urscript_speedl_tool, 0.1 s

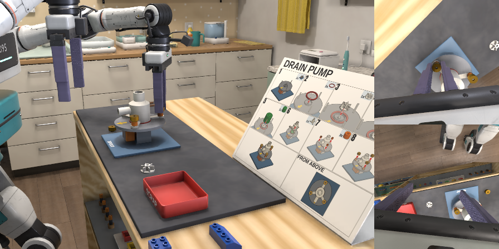R -267 199 854, 0 100 0, -4 0 100, 128. L -79 303 1059, 0 100 0, -16 0 -99, 24. Camera 416, 0 32 95, 100 0 0

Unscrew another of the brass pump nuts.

speedl(in_tool([0.000, 0.000, 0.000, 0.00, 0.00, 0.00]), a=5) # right
rq_move(0) # right
speedl(in_tool([0.005, -0.001, -0.001, 0.00, 0.00, -1.86]), a=5) # left
rq_move(254) # left
